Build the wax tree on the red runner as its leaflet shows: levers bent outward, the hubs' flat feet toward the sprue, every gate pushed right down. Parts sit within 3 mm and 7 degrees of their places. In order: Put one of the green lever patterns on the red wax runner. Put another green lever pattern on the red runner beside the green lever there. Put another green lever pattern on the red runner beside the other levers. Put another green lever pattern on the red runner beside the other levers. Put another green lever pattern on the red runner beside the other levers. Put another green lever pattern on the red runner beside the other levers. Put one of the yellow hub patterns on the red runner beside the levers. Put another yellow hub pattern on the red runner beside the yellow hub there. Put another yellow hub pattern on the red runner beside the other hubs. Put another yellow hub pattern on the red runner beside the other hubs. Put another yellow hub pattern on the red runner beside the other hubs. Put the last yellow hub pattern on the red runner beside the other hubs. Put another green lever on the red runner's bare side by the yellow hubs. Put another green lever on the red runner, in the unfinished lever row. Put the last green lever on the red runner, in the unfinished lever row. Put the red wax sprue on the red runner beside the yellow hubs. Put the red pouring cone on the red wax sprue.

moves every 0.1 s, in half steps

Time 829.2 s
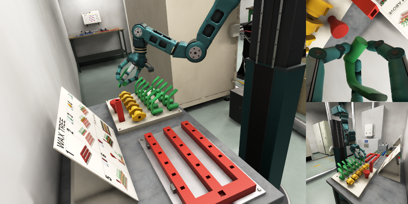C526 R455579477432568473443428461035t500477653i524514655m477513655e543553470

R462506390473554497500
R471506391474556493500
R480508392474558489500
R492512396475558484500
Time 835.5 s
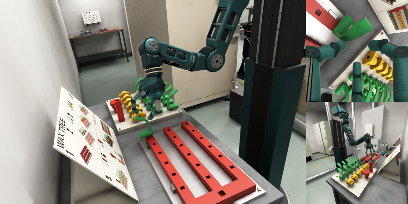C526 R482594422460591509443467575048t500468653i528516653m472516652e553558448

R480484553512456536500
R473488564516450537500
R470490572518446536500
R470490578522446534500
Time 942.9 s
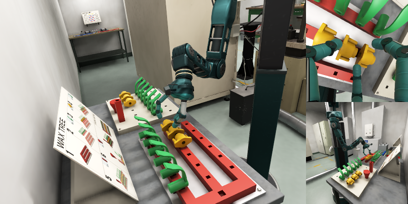C526 R506599409459591490468496595062t500461653i534520653m466520652e562577474

R429480588505498496500
R428484590505498496500
R430490591
R430494591504498499500
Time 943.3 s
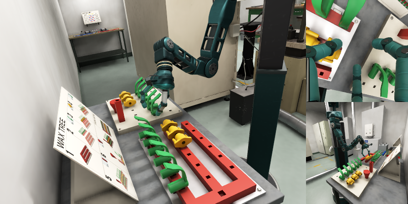C526 R490595430462592493466494594062t500461653i534520653m466520652e554575478

R433498593
R436502596
R439506597501500502500
R441508598499498503500
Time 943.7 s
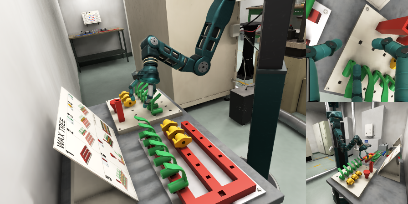C526 R478595447463592493465493594062t500461653i534520653m466520652e547574485

R444510599499498503500
R447514600499500503500
R449518601497500503500
R452522602496500506500
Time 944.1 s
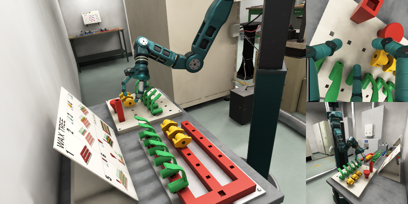C526 R466597467461592491464494593062t500461653i534520653m466520652e541572493

R455522599496500506500
R461520592498502505500
R469518576497502503500
R478514554497500503500
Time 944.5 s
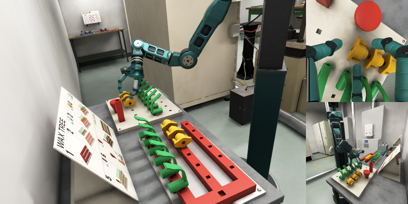C526 R457602487458590488465496593062t500461653i534520653m466520652e537569502

R487508533499500503500
hold
hold
hold
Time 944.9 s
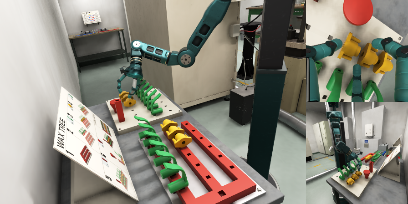C526 R455603493457589487465497593062t500461653i534520653m466520652e536568504

hold
hold
R500502500
hold
hold
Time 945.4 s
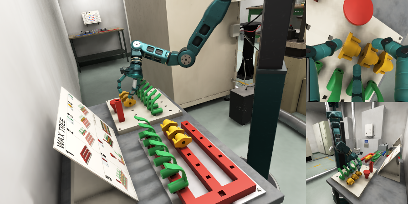C526 R455603493457589487465497594062t500461653i534520653m466520652e536568504

hold
R500516500
R502532499
R506542500
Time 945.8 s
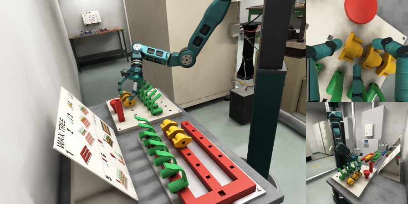C526 R455607493457589487465497594062t500461653i534520653m466520652e537569504

R504540500
R500534500
R494528500
R494516500
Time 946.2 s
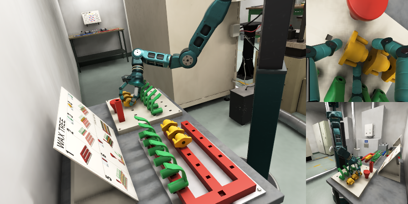C526 R455614493457589487465497594062t500461653i534520653m466520652e538569503

hold
hold
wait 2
Rt500503500i497498500m502499500
Rt500505500i495497500m504498500
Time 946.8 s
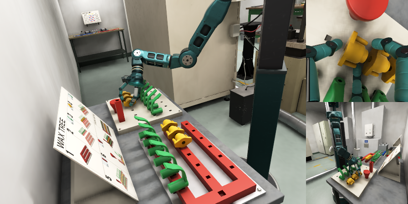C526 R455614493457589487465496594060t500462653i533519653m467519652e538569503

Rt500505500
Rt500505500i495497500m504498500
R500500500t500505500i495497500m504498500
Rt500505500m504498500
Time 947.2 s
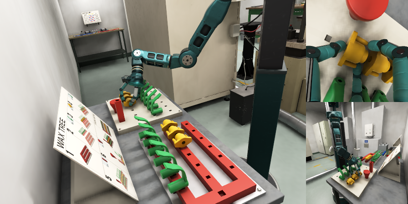C526 R455615493457589487465497594047t500469653i527516653m471517652e538569503

Rt500505500i495497500m504498500
Rt500505500i495497500m504498500
Rt500505500m504498500
R498500501t500501499i498499499m501500499
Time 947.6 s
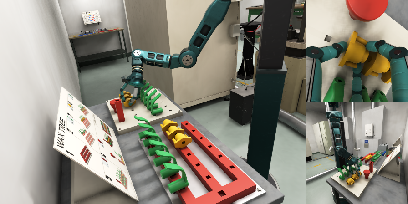C526 R455614493457589487465497594041t500472653i525514653m474515653e538569503

R499500503t500509496i488493494m511494495
Rt500518492i477487488m521488490
R499500503t500524489i472483483m527485486
Ri474485485m524486487
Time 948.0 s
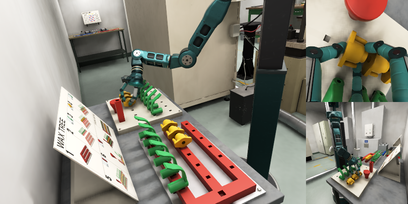C526 R454615493457589487465497594034t500473652i521512652m479512651e538569504

R501498502i475485485m522487488
R501498502m521488488
Ri476485485
Ri476485485
Ri476484485
R501498502i476484485m520487488
R501488502i476484485m520487488
R501476502i477484485m520487489
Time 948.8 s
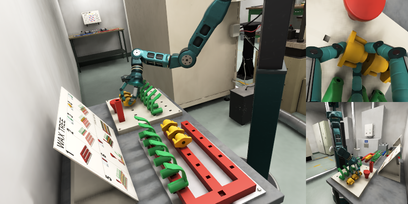C526 R454613493457589487465497594034t500473652i521512652m479512651e538569504

R500466500i477483485m520487489
R501462497i477483485m520486489
R509458479i477483485m519486489
R518458457502500499500i477483485m519486489
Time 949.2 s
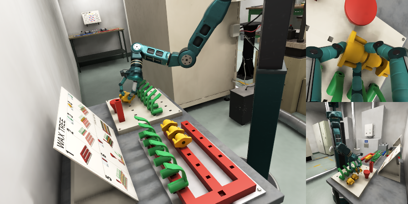C526 R456605491457589487465496594034t500473652i521512652m479512651e537569503

R528460429503500497500i477482485m519486489
R536462411505500496500i478482485m519486489
R545468401504500494500i478482485m519486489
R548472398i478481485m518486489
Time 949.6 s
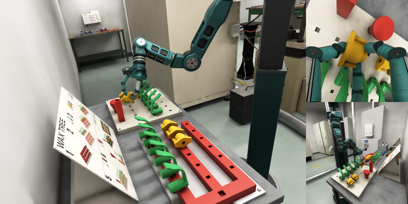C526 R462599475459591490465494593034t500473652i521512651m479512651e540571496

R549476399501502497500i478481485m518485489
R549478399i478481485m518485489
R551482399i478481485m518485489
R552484396499500498500i479481486m518485490
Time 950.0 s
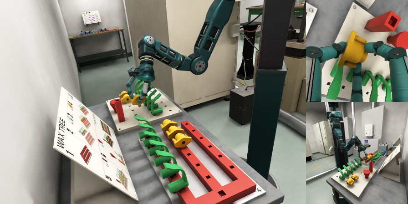C526 R474594452460591491466494594034t500473652i521512651m479512651e546573487

R555486397499502498500t500524489i479481486m517485490
R555486399i479480486m517485490
R555488399498500501500i479480486m517485490
R555490399497500503500i479480486m517485490
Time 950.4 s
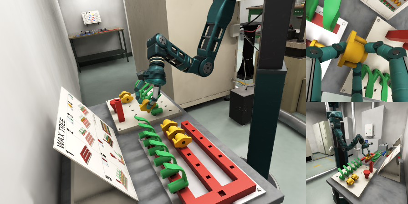C526 R485591430460591492467494594034t500473652i521512652m479512651e550574479

R558496400495502504500i479480485m517485490
R559498402i479480485m516485490
R560502401495500504500i479480485m516485490
R561506403493500505500i480480485m516485490
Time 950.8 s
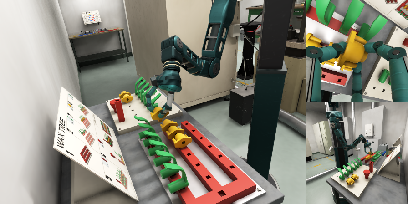C526 R497591410457590490468496595034t500473652i521512652m479512651e556574471

R565514406493500505500i480480485m516485490
R565520408493500505500i480479485m516485490
R564528415495500504500i480479486m515485491
R560536427495500504500i480479486m515485491
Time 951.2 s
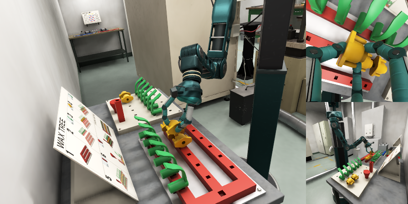C526 R510596391454588487469498595034t500473652i521512652m479512651e562574466

R553544443495498504500i480479486m515485491
R544548457i480479485m515485491
R527544477i480479485m515485491
R513534490i480479485m514485491
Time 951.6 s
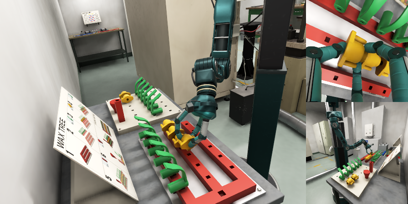C526 R518605384453587486468499595034t500473652i521512652m479512651e567575465

R504520499t500524488i480479485m514485491
Ri481479485m514485491
Ri481478485m514485491
Ri481478486m514485492
Ri481478486m513485492
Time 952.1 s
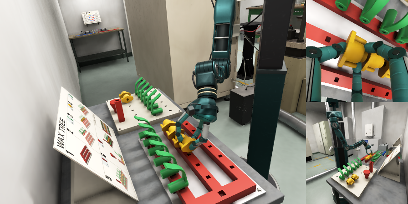C526 R518607383453587485468499595034t500473651i521512652m479512651e567575465

Ri481478485m513485492
R500500500499502503500i481478485m513485491
R500504500500502506500i481478485m513485492
R502506499502502506500i481478485m513485492
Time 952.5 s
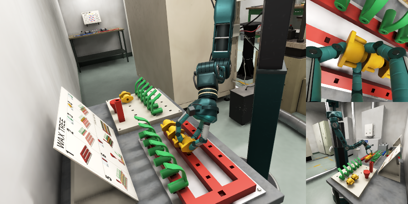C526 R518607383451586485469499595034t500473651i521512652m479512651e568576466

R500506500501502504500i481478485m512485492
R500506500i482478485m512485492
R500510500i482477485m512485492
R500510500i482477485m512485492
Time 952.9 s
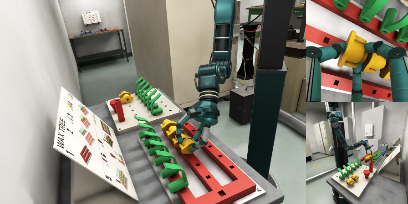C526 R518609383450586486470497595034t500473651i521512652m479512651e568576466

R500510500i482477485m512485492
R501512502i482477485m511485492
R500516500i482477485m511485492
R500512500i482477485m511485492
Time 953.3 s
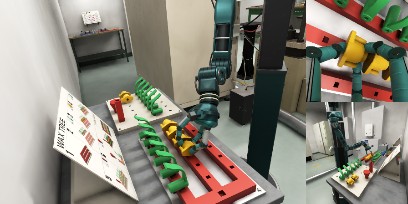C526 R518611383450586487470497595034t500473651i521512652m479512651e569576466

R500510500i482477485m511484492
Ri482477486m511484493
Ri482477486m511484493
Ri482477486m510484493
Ri482477486m511484493
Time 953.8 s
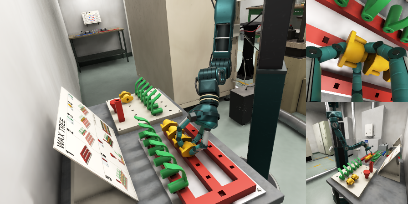C526 R518612383450585486470498595034t500473651i521512652m479512651e569576467

Rt500516494i486487492m508491496
R500502500t500504499i497496499m502497500
Rt500499500i501500500m499500500
R501500497t500499500i501501500m499501500
R500500496t500498500i502501500m499501500
R500498496t500498500i502501500m498501500
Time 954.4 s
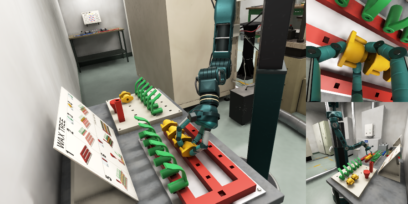C526 R518612383450586486470497595038t500470652i523513652m477513652e569576466

Rt500493500i509505500m493504500
Rt500488500i513507500m488507500
R500498500t500491500i510506500
Rt500497501m494503501
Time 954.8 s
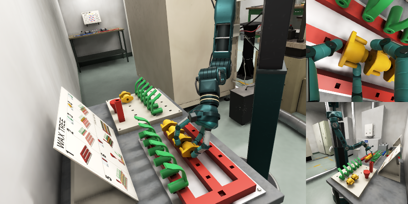C526 R518612383450586486470497595057t500461652i532518652m469518652e569576466

hold
R501496502
R503482503
R507470508501500497500
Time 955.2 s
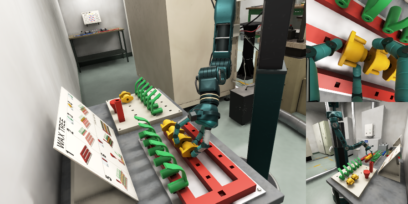C526 R518610383450586486470497595063t500461653i535520652m465520653e569576466

R506462515502500493500
R500462523503500490500
R488466535503500490500
R471470548505500492500
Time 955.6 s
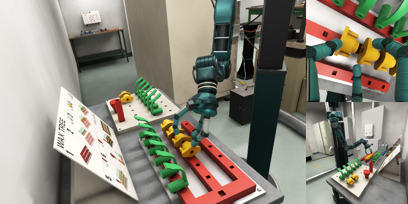C526 R518603388455588487469498595063t500461653i535520652m465520653e567576466

R453472567507500491500
R439474581507500491500
R432478591506500493500
R431482593506498493500
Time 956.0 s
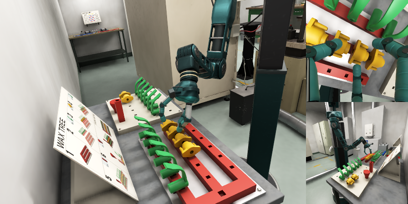C526 R509598401460591490469496595063t500461653i535520652m465520653e562576470

R431486593507498495500
R429488594505498496500
R431492593506498498500
R432496595
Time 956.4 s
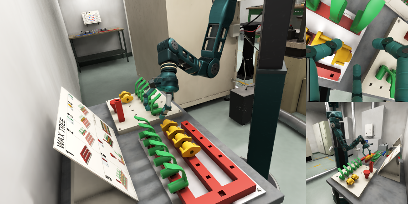C526 R493595423463593493467494594063t500461653i535520652m465520653e555575476

R434498596504498499500
R435498598
R437500597
R440504599
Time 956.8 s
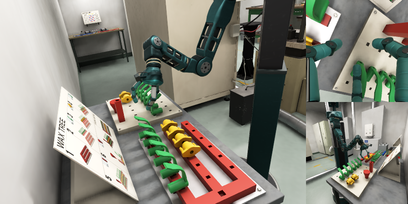C526 R480595443464593493466493594063t500461653i535520652m465520653e548574482

R440506600501498502500
R444508603
R446512605499498503500
R446512605497500503500
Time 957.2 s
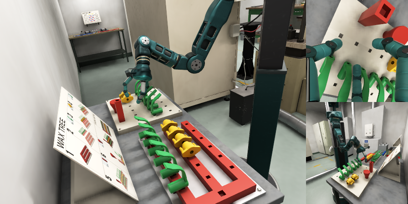C526 R468596464463592492464493593063t500461653i535520652m465520653e542572491

R451516605497500503500
R451516605498500505500
R453518606498500505500
R455516605498500505500
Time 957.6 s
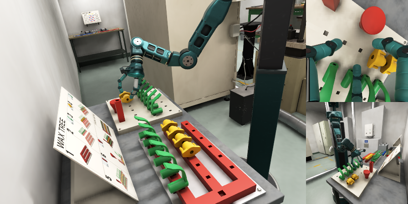C526 R458600486460591490464495593063t500461653i535520652m465520653e536568500

R461516599496500506500
R469514585496502506500
R477512563
R487508537499500503500
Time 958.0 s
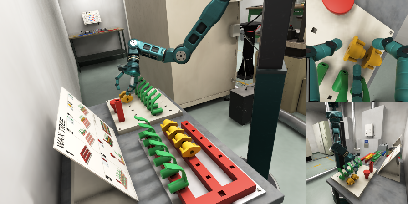C526 R451603502457589487465497594063t500461653i535520652m465520653e531564509

R494502517501500502500
hold
hold
hold
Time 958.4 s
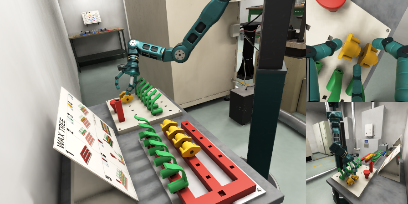C526 R450603506456589487465496593063t500461653i535520652m465520653e531563510

R502518499499500498500
R504536500
R506544500499502496500
R504540500
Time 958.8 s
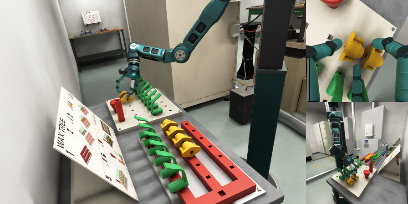C526 R451609506458590487465497594063t500461653i535520652m465520653e532564510

R497534499500500500500
R496528500501498502500
R494516500
hold
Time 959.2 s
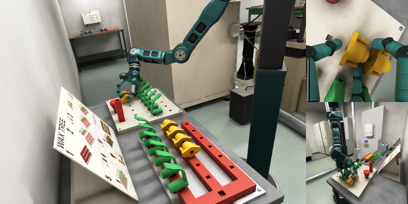C526 R450615506458590487465497593063t500461653i535520652m465520653e531564510

hold
hold
Rt500503500i498499501m503499500
Rt500506500i496498501m504497500
Ri496498500
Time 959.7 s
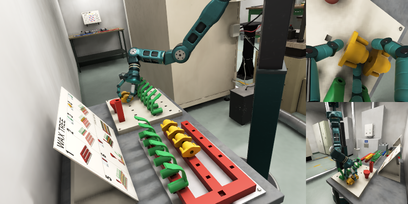C526 R450615506458590487465497593057t500465653i533519653m468518653e531563510

Rt500506500i495497500m504497500
Rt500506500i495497500m504497500
Rt500506500i495497500m504497500
Rt500506500i495497500m504497500
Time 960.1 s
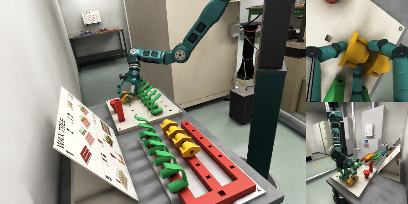C526 R450615506458590487465497593045t500472653i528516653m473516653e531563510

Rt500503500i495497500m504497500
Rt500500499i500500499m504497500
R499500503t500506498i494497498m505497498
Rt500515494i484490492m515491493
